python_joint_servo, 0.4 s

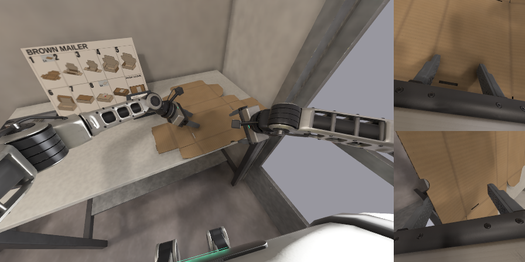R joints 43 72 -61 131 -142 61 -36, 434 -247 904, 62 12 -77, 76 15 63, 101. L joints 71 13 -89 63 109 -39 133, 551 -92 870, 14 -74 -66, -98 -20 0, 70. Torso joints 410. Base. Head -12 48. Camera 116 -16 1281, 66 -14 -74, -21 -98 0
right.servo_j([0.746, 1.258, -1.063, 2.291, -2.476, 1.057, -0.624])
right.gripper.move(0.101)
left.servo_j([1.244, 0.222, -1.556, 1.091, 1.903, -0.677, 2.329])
left.gripper.move(0.070)
torso.move(0.410)
base.move(0.000, 0.000, 0.000)
head.move(-0.210, 0.836)

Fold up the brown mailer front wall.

right.servo_j([0.835, 1.201, -1.036, 2.244, -2.337, 1.161, -0.705])
right.gripper.move(0.100)
left.servo_j([1.240, 0.218, -1.562, 1.083, 1.898, -0.677, 2.325])
